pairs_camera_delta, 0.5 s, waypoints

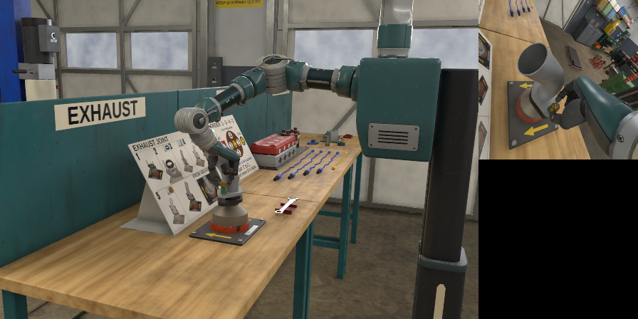R -47 64 1301, -1 96 29, 86 -14 49, 12, tips 15 27 124, 16 66 125, 7 43 70, -9 40 62, -21 39 56. Base. Camera 491, 2 -98 -20

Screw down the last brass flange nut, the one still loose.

position x=+0 y=+0 z=+0 rotation rx=-0.1 ry=+1.5 rz=+0.6 grip=-12 thumb thumb_x=+3 thumb_y=+34 thumb_z=-13 index index_x=+5 index_y=-33 index_z=-13 middle middle_x=-1 middle_y=+0 middle_z=+0 ring ring_x=+0 ring_y=+1 ring_z=+2 little little_x=+1 little_y=+0 little_z=+1 | base forward=+0 left=+0 turn_left=+0.0
